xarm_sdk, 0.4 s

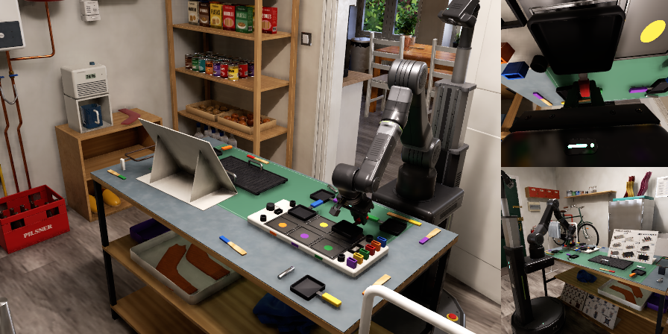R 461 9 66, -50 -1 -87, -1 -100 1, 19. Base. Camera 1712 746 875, -64 -65 -40, -71 70 1
arm.set_servo_cartesian([461.0, 9.5, 66.3, 179.2, 29.8, -0.9])
arm.set_gripper_position(149)
base.move(0.0, 0.0, 0.0)

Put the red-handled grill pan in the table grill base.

arm.set_servo_cartesian([459.9, 11.2, 62.9, 180.0, 29.8, -0.1])
arm.set_gripper_position(2)
